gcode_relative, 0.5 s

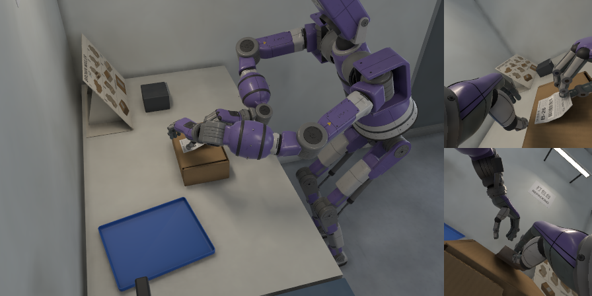R 611 24 124, 82 1 -58, 57 4 82, 0, tips 15 42 123, 21 54 125, 4 54 123, -12 51 121. L 707 71 149, 21 -37 -91, -47 78 -42, 43, tips 15 -18 125, 21 -75 126, 4 -76 126, -12 -76 121. Base. Camera 855 1210 1063, -19 -74 -64, -97 25 0

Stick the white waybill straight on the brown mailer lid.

T1 G91 G1 X-2.5 Y-0.7 Z-6.9 A0.0 B0.0 C0.0 S0.4
T2 G91 G1 X-9.9 Y-56.4 Z-40.4 A0.0 B0.0 C0.0 S42.5
